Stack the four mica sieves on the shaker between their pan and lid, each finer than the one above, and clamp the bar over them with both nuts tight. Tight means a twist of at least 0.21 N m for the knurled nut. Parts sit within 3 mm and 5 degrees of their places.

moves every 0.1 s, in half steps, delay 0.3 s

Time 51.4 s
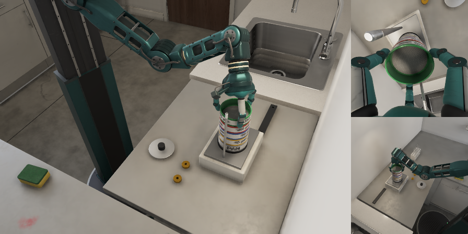C545 R537677429500600500490500600096t500443653i549528653m452528653e479646469

R500502500t500504500i492497500m508496500
Rt500499500i500500501m500500501
Ri501500500m499500500
R500500500t500498500i501501500m499501500
R500494500t500498500i502501500m498501500
R500484500t500497500i502501500m498501500
R498468500t500493500i506503500m493504500
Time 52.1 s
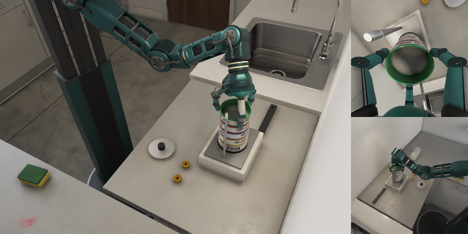C545 R537677429500600500491500600100t500442653i551529653m450529653e479646469

R496452499499498496500
R490444501499498494500t500505500i497498500m503498500
R479446503497496494500t500512500i490494500m511494500
R464456509497496495500t500508499i497498499m502499499
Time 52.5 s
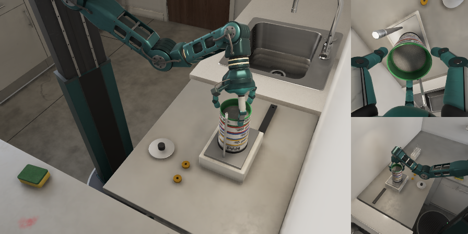C545 R536671429501600499490501600112t500435653i555532653m444532653e480644469

R453472518496494497500t500502499i497498499m503499499
R442494524498494500500t500504500i494497500m505497500
R432518525498496502500t500506500i490494500m510494500
R422540522499498504500t500508500i489494498m510494499
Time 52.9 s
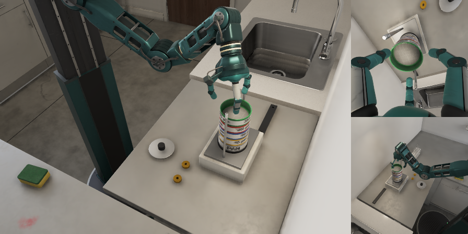C545 R531662430505600497488503599096t500445653i549528653m450529653e479646469

R419556517501498504500t500510496i490494493m510494494
R417570513t500512492i490494489m510494490
R420578509503500505500t500511490i490494487m511494486
R422584508503502505500t500510488i496498494m504498494
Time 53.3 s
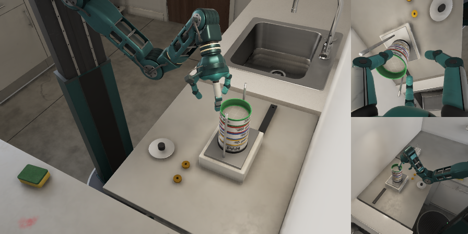C545 R517667435505600496485505599077t500452652i539523651m460523652e471656472

R423586506t500504495i497498495m503498494
R425588506502502502500t500501498
R429588504502504502500t500499500m502499497
R431590501502504502500t500501498i500500499
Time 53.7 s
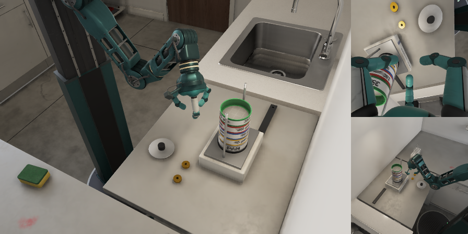C545 R500683437502600498485502599051t500466640i529517639m471517640e455669476

R431592501502504502500t500502498
R433590501502504502500t500501501i497498498m503498498
R439586500t500499501i501500500m500500499
R448574499500502500500t500501499m499500500
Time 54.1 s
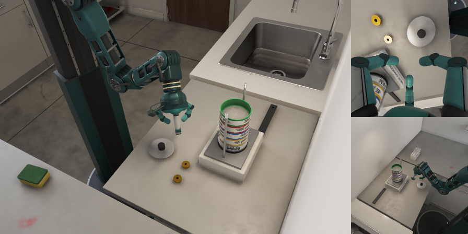C545 R485702438501600499487501599048t500467638i527516637m472516637e436678483

R458560500500504500500
R472542500t500501498
R488520500
R498504500
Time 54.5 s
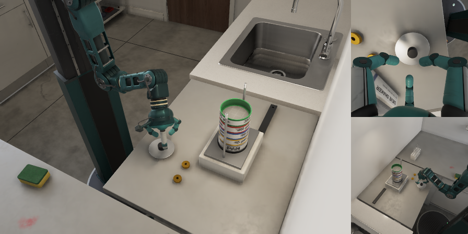C545 R473719438500600500489500599047t500467638i527516636m473516636e421682491

hold
hold
R498512498
R498526498
R498532500
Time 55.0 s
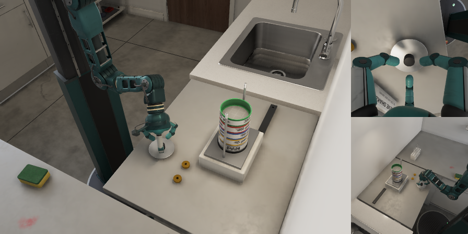C545 R470723438500600500490500600048t500468637i528516636m472516636e417682494

R500528500t500502500i498499500m502499500
R500520500t500501500i498499499
R500512500t500504498i494497497m506497497
Rt500499500i499500500m501500500
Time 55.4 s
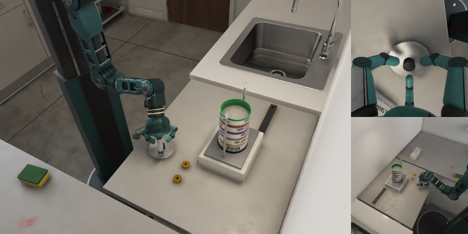C545 R470728438500600500490500600048t500468637i528516636m472516636e416682494

R500502500t500504499i495497499m505497499
Rt500502501i500500502m500500502
Rt500508500i495497501m505497501
Rt500511501i492495501m508495501
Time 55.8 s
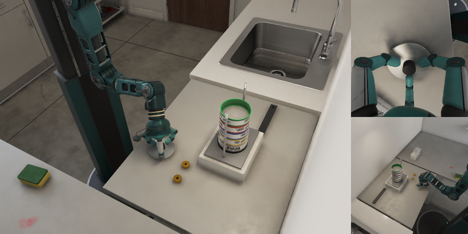C545 R470730438500600500490500600041t500470636i524514635m476514635e416682494

Rt500511500i490494500m510494500
Rt500508500i496497500m504497500
Rt500498499i498499499m502499498
Rt500501496i494496495m507496494
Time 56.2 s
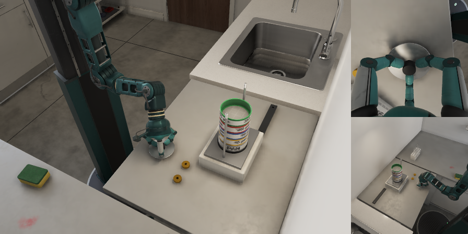C545 R470730438500600500490500600025t500479637i518511637m482511637e416682495

Rt500505494i489494491m512493491
Rt500508494i488493491m513493491
Rt500506497i491495494m510494494
Rt500504498i493496495m508495495
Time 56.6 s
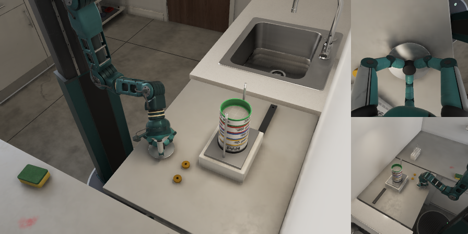C545 R470730438500600500490500600023t500479636i517510636m483510636e416682494

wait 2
R500490500
R502476498
R508458499
R518442500498498500500
R528428502498496500500i491495494m509494494
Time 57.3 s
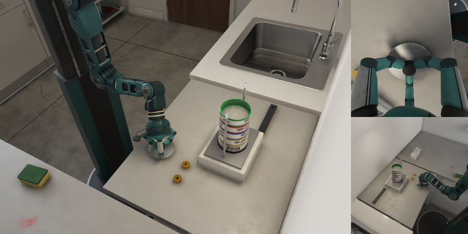C545 R470729438500600500490500600023t500480635i517510636m483510636e416682494

R536418501t500506497i490494493m510493493
R543408498500496498500i489493492m511492492
R547404496498496498500m511492492
R553402497498496498500m511492492
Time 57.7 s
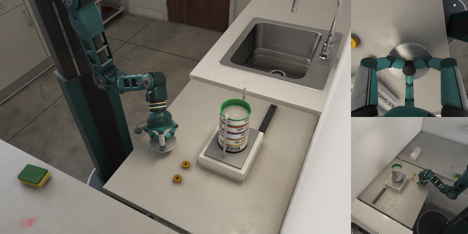C545 R474716438501600499489501599023t500480635i516509636m483510636e422682490

R559402500498496498500m511492492
R563404498498496498500
R569408495499496496500
R575412494499498496500
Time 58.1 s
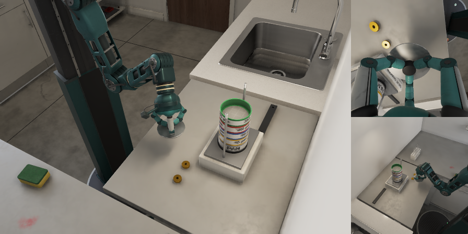C545 R483699437502600498487503599022t500480635i516509636m483510636e433679484

R580418493498498498500
R586428492i490493493m511492492
R590442490i490493493m511492492
R592462490502500500500i490493493m511492492
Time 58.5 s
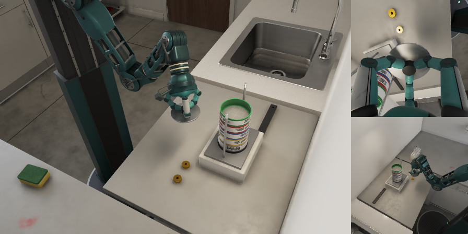C545 R497679436505600496484504599022t500480635i516509636m483510636e452671476

R593478486502500502500i490493493m511492492
R589494482504502503500i490493493m511492492
R583506481503502505500i490493493m511492492
R569514481503502505500i490493493m511492492
